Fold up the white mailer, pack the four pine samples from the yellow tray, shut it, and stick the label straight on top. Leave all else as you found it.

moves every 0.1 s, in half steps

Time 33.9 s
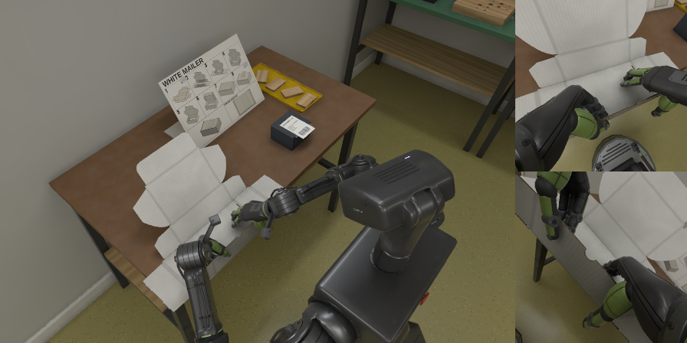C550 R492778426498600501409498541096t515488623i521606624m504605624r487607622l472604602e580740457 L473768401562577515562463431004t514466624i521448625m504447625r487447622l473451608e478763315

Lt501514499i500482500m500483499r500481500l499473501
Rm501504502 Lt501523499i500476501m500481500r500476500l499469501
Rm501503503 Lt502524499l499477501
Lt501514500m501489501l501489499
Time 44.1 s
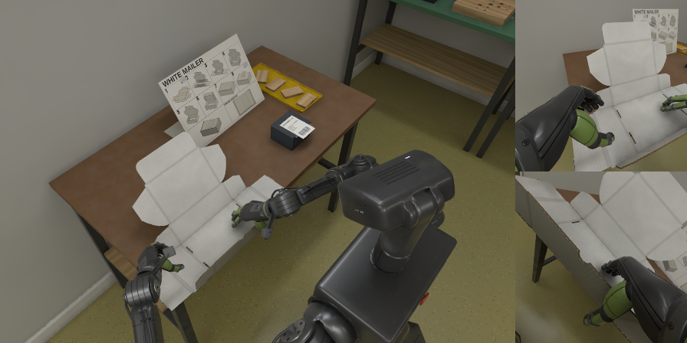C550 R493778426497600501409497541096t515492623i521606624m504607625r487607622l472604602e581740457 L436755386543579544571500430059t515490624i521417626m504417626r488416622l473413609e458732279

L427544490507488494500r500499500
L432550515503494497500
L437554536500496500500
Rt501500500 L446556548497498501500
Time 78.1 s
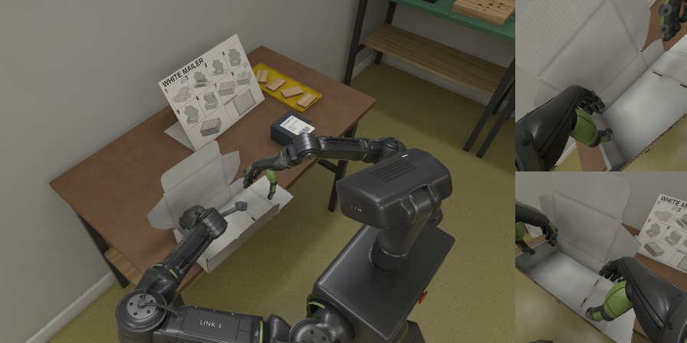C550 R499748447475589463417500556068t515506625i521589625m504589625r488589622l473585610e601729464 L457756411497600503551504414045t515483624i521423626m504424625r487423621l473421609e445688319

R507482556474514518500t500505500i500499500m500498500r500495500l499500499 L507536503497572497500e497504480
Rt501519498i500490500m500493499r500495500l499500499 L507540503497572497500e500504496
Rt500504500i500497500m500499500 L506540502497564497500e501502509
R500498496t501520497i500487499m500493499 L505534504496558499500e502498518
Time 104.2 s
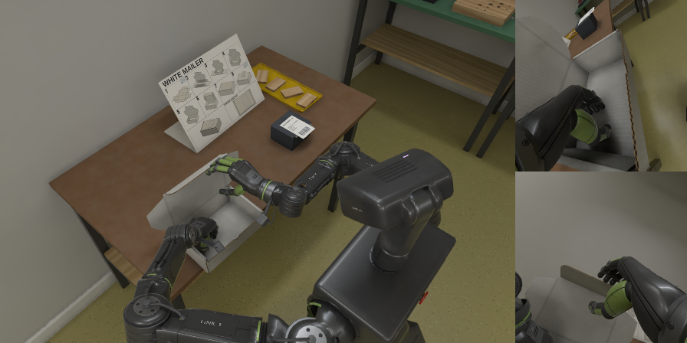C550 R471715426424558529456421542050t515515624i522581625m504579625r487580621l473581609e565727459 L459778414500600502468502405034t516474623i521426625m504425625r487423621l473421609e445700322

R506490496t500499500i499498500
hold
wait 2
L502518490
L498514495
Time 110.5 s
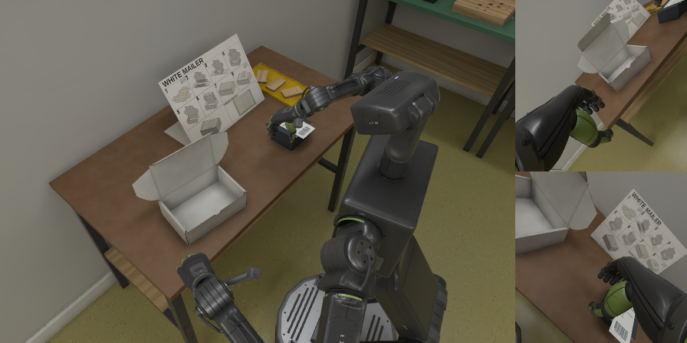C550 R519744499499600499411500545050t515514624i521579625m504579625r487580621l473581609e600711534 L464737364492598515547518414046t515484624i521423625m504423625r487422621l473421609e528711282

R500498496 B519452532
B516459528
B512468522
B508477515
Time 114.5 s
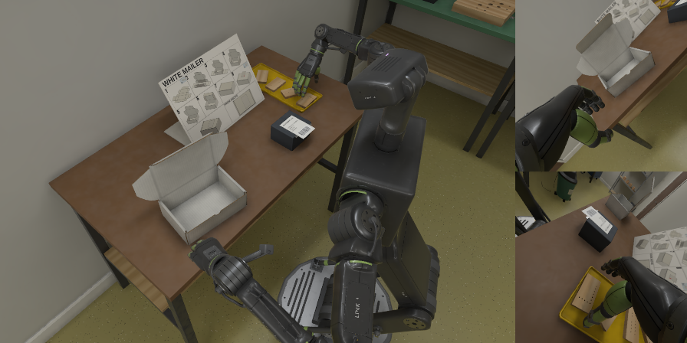C550 R552763594500600500440500420096t515489624i521604624m504604625r487604621l472603603e607703558 L470737375490598515555518419046t515484624i521423625m504423625r487422621l473421609e542711300

R495582485
R496574488500502500500
R500538496
R501514498
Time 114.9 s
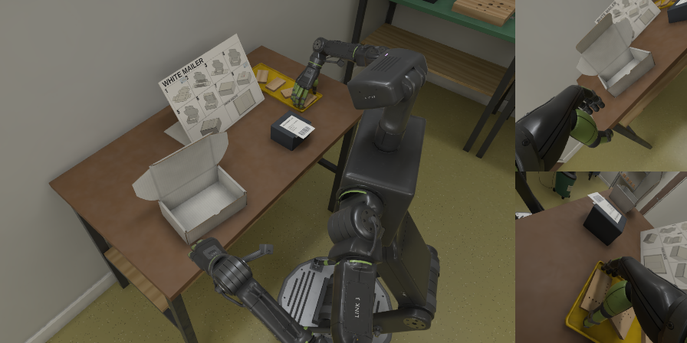C550 R551777592501600499439500421096t515489624i521604624m504604625r487604621l472603603e606707558 L470737375490598515555518419046t515484624i521423625m504423625r487422621l473421609e542711300

R501504498
hold
hold
Rt500507501i500493501m500494500r500494500l500496502
Ri500492501m500489500r500489500l500492504
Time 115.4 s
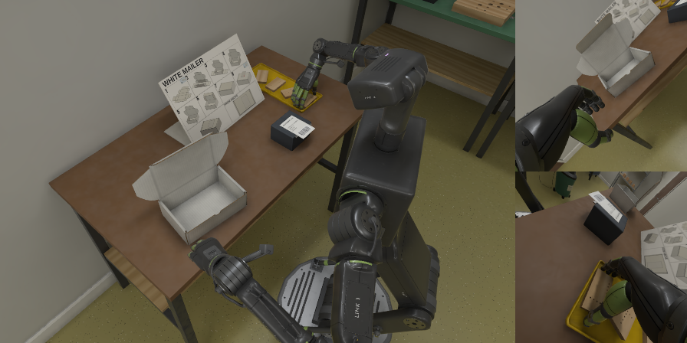C550 R551777592500600499439500421093t515493624i521600625m504602625r487601621l472601604e605707558 L470737375490598515555518419046t515484624i521423625m504423625r487422621l473421609e542711300

Rt500506500m500495500r500495500
Rt500504500i500495500m500495500r500495500l500499501
Rt500507501i500498500m501500500r500499500l500497501
Rt500518502i499492501m500495500r501497500
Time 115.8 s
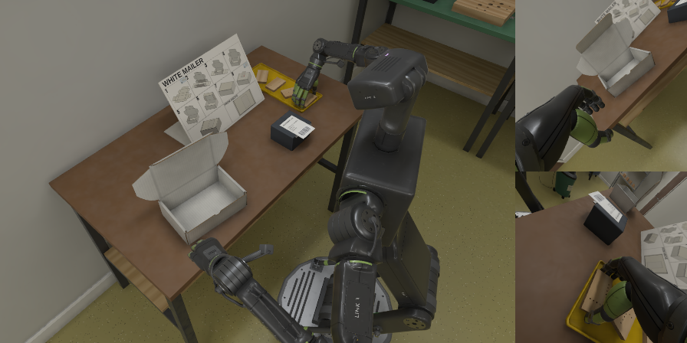C550 R551777592500600499439500421086t515495624i521596625m504597625r487596621l472594607e605707558 L470737375490598515555518419046t515484624i521423625m504423625r487422621l473421609e542711300

Rt501530502i499487502m500493501r501496501
Rt501531501i499485502m500492500r500495501
R501490498t500531500i500483501m500490500l500502500
R501452498i500482501
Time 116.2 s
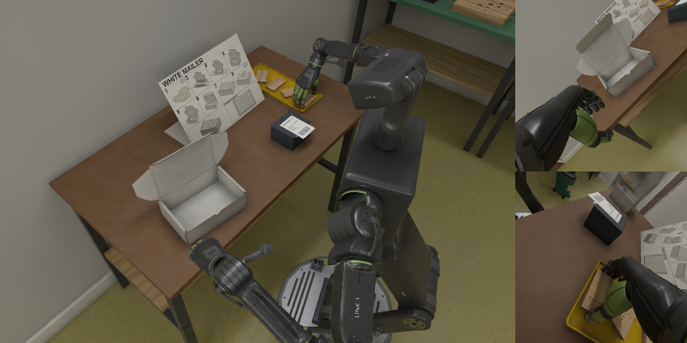C550 R551776592500600499439500421083t516498625i521596625m504597625r487597622l473591608e606707558 L470737375490598515555518419046t515484624i521423625m504423625r487422621l473421609e542711300

R503418499m500489500
R504436500
hold
R499498497
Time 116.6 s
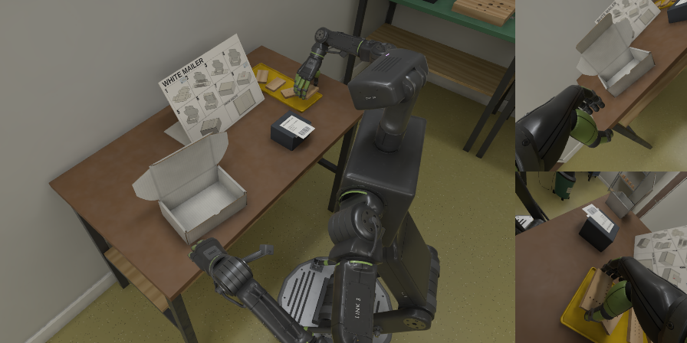C550 R552765592500600500439500421083t516498625i521596625m503597625r487596622l473592608e609703557 L470737375490598515555518419046t515484624i521423625m504423625r487422621l473421609e542711300

R498500499
Rt498530499m501490500
hold
R502488488500514500500
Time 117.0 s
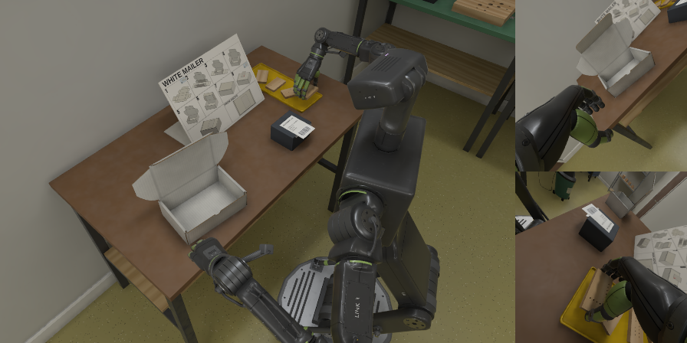C550 R551765592500600499438500422083t515498625i521596625m504596625r487597622l473592608e609704557 L470737375490598515555518419046t515484624i521423625m504423625r487422621l473421609e542711300

R506472472500538500500
R511462459502556501500
R512460451500564500500
R510464450500564500500e588454458
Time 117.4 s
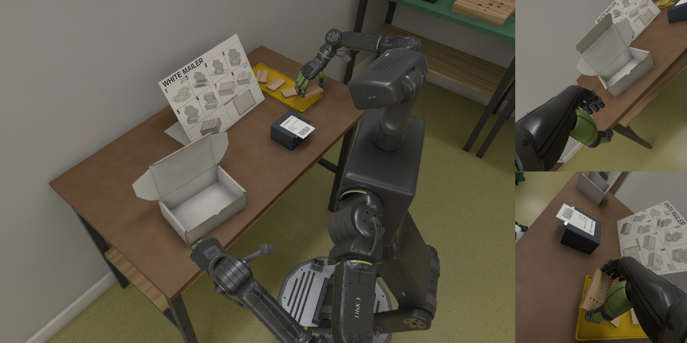C550 R554758583501600500412501453083t515498625i521596625m504596625r487597622l473592608e626694552 L470737375490598515555518419046t515484624i521423625m504423625r487422621l473421609e542711300

R502466454499564502500
R492468448499558502500
R482472433500548500500
R468482420500536500500
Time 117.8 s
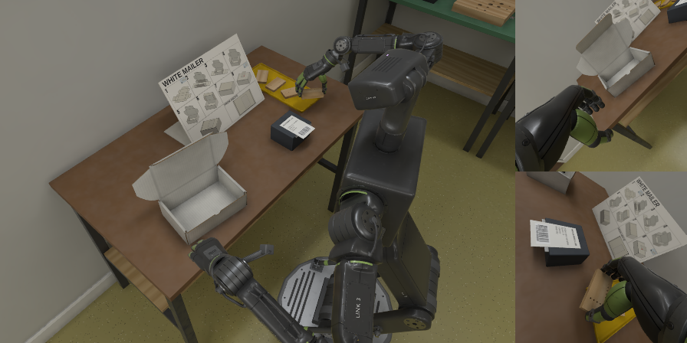C550 R551752571501600500400501491083t515498625i521596625m504596625r487597622l473592608e639685544 L470737375490598515555518419046t515484624i521423625m504423625r487422621l473421609e542711300

R455492410499526502500
R447498407497522501500
R445498407497520501500
R443498408498520499500t501531500m500490500r501496500e467510524
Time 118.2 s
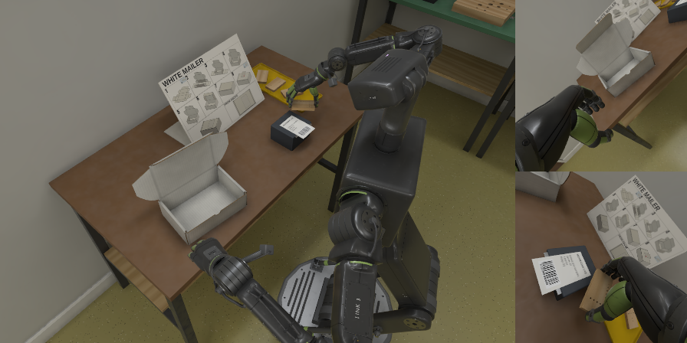C550 R542752553500600500400500505083t515498625i521596625m504596625r487597622l473592608e636680544 L470737375490598515555518419046t515484624i521423625m504423625r487422621l473421609e542711300

R436500414498520499500e456542537
R427500421499522502500
R421498427499522502500
R416494428500522500500
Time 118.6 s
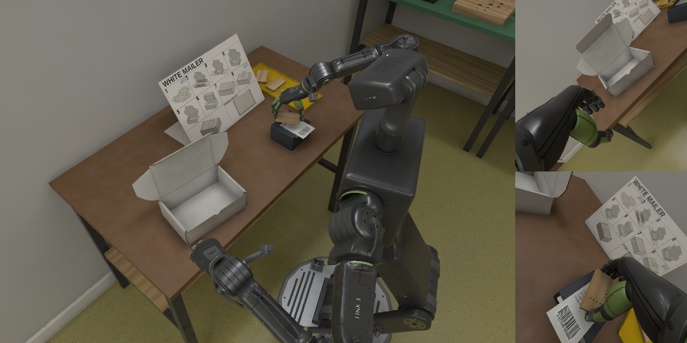C550 R525752534500600499403500522083t515498625i521596625m504596625r488597621l473592608e623693553 L470737375490598515555518419046t515484624i521423625m504423625r487422621l473421609e542711300

R414496421500522500500
R420500412502522501500
R430502401502520501500
R445502392500520500500e338582471
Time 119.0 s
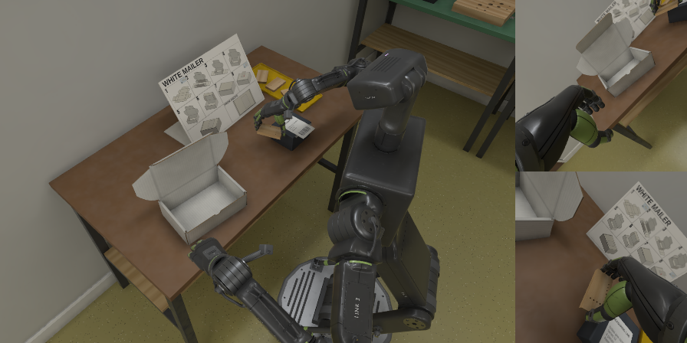C550 R508752514500600499407500537083t515498625i521596625m504596625r488597621l473592608e591718556 L470737375490598514555518419046t515484624i521423625m504423625r487422621l473421609e542711300

R459504388500520500500e344560454
R464504392500520500500r500495501
R465508401501520498500e367530433
R459508410501518498500e378494437
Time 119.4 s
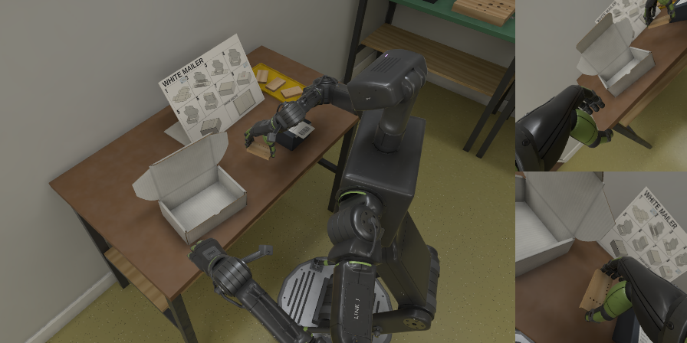C550 R499754491500600499414500551083t515498625i521596625m504596625r487596622l473592608e560729545 L470737375490598515555518419046t515484624i521423625m504423625r487422621l473421609e542711300

R445504419500518500500e387464438
R434500426500518500500e395448437
R424496429500518500500e402438431
R422496430500516500500e412432426
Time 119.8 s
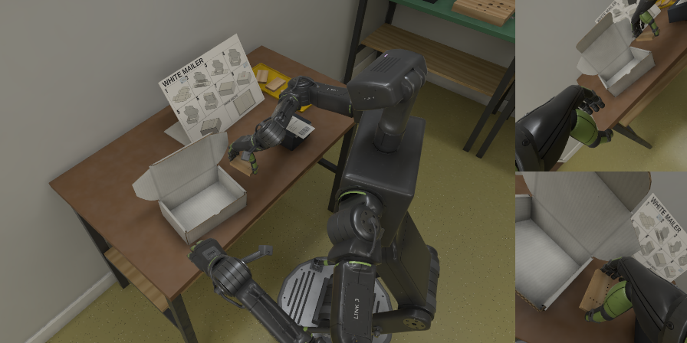C550 R484754475500600500422500562083t515498625i521596625m504596625r487596622l473592608e536719531 L470737374490598515555518419046t515484624i521423625m504423625r487422621l473421609e542711300

R424496431499516502500e425438421
R422496430499518502500e434458409
R422496428499518502500e444484398
R431514433497516501500e458506401
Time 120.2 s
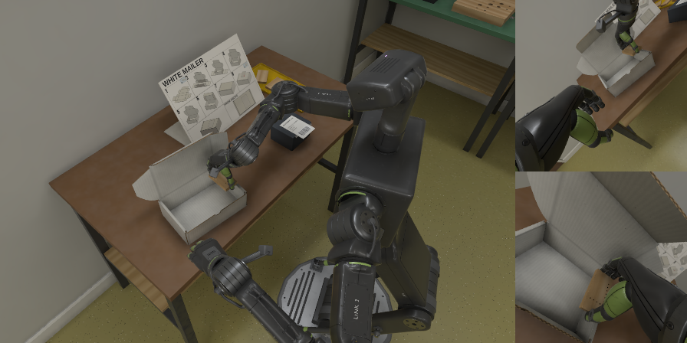C550 R466754459500600500431500572083t515498625i521596625m504596625r487596622l473592608e522709511 L470737374490598515555518419046t515484624i521423625m504423625r487422621l473421609e542711300

R445544443497514501500e473522413
R465578463499508502500e487536437
R489598485
R502592501499500502500
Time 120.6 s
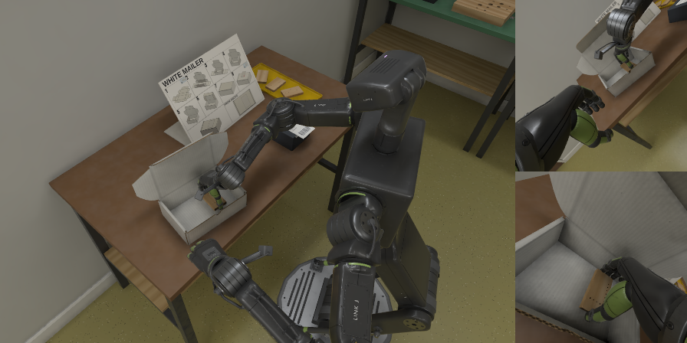C550 R460771452500600500435500576083t515498625i521596625m504596625r487596622l473592608e519716498 L470737374490598515555518419046t515484624i521423625m504423625r487422621l473421609e542711300

R505562504
R503530503
R502512501
R502504501t501516501i500492501m500495500r500498500
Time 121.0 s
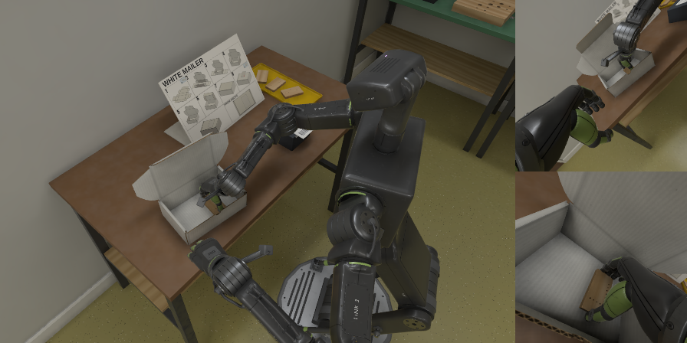C550 R459777453499600500435500576083t515498625i521596625m504596625r487596622l473592608e520721497 L470737375490598515555518419046t515484624i521423625m504423625r487422621l473421609e542711300

Rt500501500i500500501m500500501r500499500
Rt500498500i500502500m500502500r500502500l500501500
Rt499496500i500504500m500504500r500504500l500503499
Rt500494500i500504500m500507500r500508500l500510496
Rt500494499i500506499m500508500l500509495
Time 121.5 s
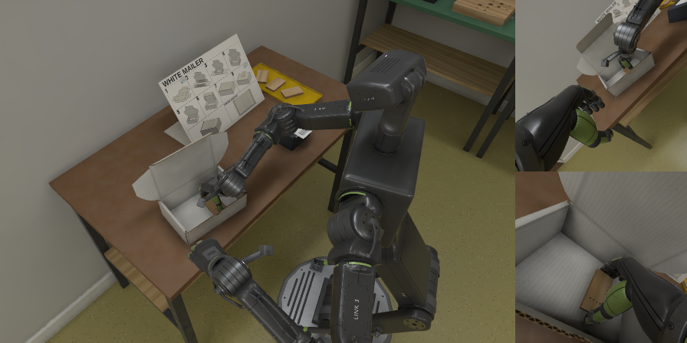C550 R460778453499600500435500576092t515493624i521601625m504599625r487601622l473596607e520721497 L470737375490598515555518419046t515484624i521423625m504423625r487422621l473421609e542711300

Rt500497499m500508499l499508496
R503500503m500506499
R501474503
R500428500e490462503
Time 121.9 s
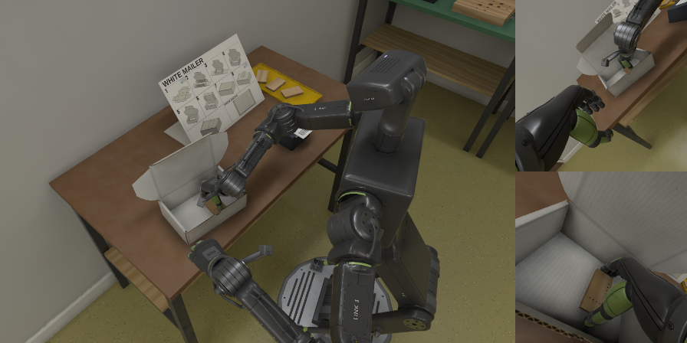C550 R459776453499600500435500576096t515490623i521602625m504607625r487605622l472603603e520721497 L470737375490598515555518419046t515484624i521423625m504423625r487422621l473421609e542711300

R504396501i500501499m500498500l500499500e486438508
R514390509m500497500r500499500e489424517
R534412530500502500500t500504501i500498500m500494501r500495500l500498501e500424540
R557452553t500505501i500502499m500498500l500498502e514430565
